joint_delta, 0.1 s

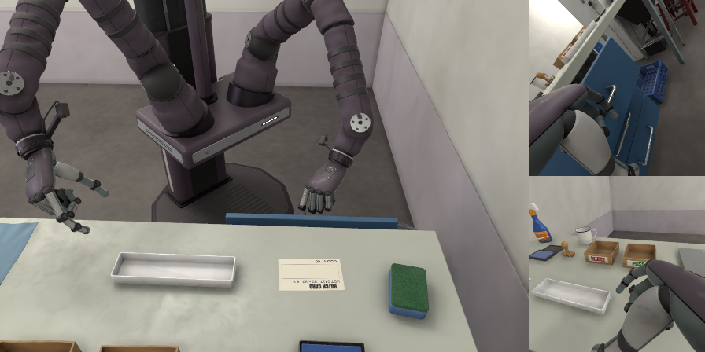R joints 12 -8 -42 109 44 35 -35, 391 -557 896, 44 43 -79, 70 -71 0, 58, tips 15 -9 140, 15 92 141, 6 35 79, -9 32 70, -22 31 62. L joints -25 51 -13 92 58 39 -124, 567 -65 677, 14 -15 -98, 2 99 -15, 50, tips 15 4 140, 15 -87 141, 7 -35 80, -9 -32 70, -22 -32 63. Torso joints 355. Camera 1057 -683 1472, -57 50 -65, 67 74 -1

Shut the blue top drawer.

R501498502500494504504501t500499500i500500500m500500500r500500500l500501500 L469557483403494517560502t500501500i499496500m500500500r500500500l500500500
